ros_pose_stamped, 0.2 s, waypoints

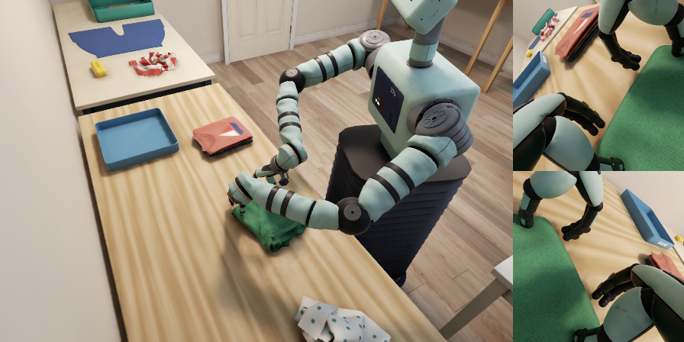R 476 58 28, -6 4 -100, 86 -51 -7, 41, tips 13 12 104, 17 66 106, 3 66 106. L 572 132 28, -2 6 -100, -35 93 7, 41, tips 13 -13 104, 18 -66 105, 3 -66 105. Base. Camera 596 814 851, -9 -71 -69, -99 11 1
right_pose: {position: {x: 0.4759, y: 0.0577, z: 0.0281}, orientation: {x: -0.869, y: -0.494, z: 0.017, w: 0.030}}
right_gripper: {position: 0.0409}
right_thumb: {thumb_x: 0.0126, thumb_y: 0.0125, thumb_z: 0.1044}
right_index: {index_x: 0.0173, index_y: 0.0660, index_z: 0.1055}
right_middle: {middle_x: 0.0030, middle_y: 0.0659, middle_z: 0.1057}
left_pose: {position: {x: 0.5717, y: 0.1316, z: 0.0279}, orientation: {x: 0.177, y: -0.984, z: -0.033, w: 0.006}}
left_gripper: {position: 0.0410}
left_thumb: {thumb_x: 0.0128, thumb_y: -0.0127, thumb_z: 0.1043}
left_index: {index_x: 0.0176, index_y: -0.0662, index_z: 0.1051}
left_middle: {middle_x: 0.0033, middle_y: -0.0663, middle_z: 0.1054}
base: {forward: 0.0000, left: 0.0000, turn_left: 0.000}

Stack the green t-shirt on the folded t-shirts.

right_pose: {position: {x: 0.4767, y: 0.0567, z: 0.0205}, orientation: {x: -0.869, y: -0.494, z: 0.016, w: 0.030}}
right_thumb: {thumb_x: 0.0127, thumb_y: 0.0121, thumb_z: 0.1044}
right_index: {index_x: 0.0172, index_y: 0.0662, index_z: 0.1055}
right_middle: {middle_x: 0.0030, middle_y: 0.0661, middle_z: 0.1058}
left_pose: {position: {x: 0.5716, y: 0.1306, z: 0.0191}, orientation: {x: 0.177, y: -0.984, z: -0.033, w: 0.005}}
left_gripper: {position: 0.0414}
left_thumb: {thumb_x: 0.0129, thumb_y: -0.0119, thumb_z: 0.1044}
left_index: {index_x: 0.0175, index_y: -0.0664, index_z: 0.1051}
left_middle: {middle_x: 0.0033, middle_y: -0.0664, middle_z: 0.1054}
base: {forward: 0.0000, left: 0.0001, turn_left: 0.000}
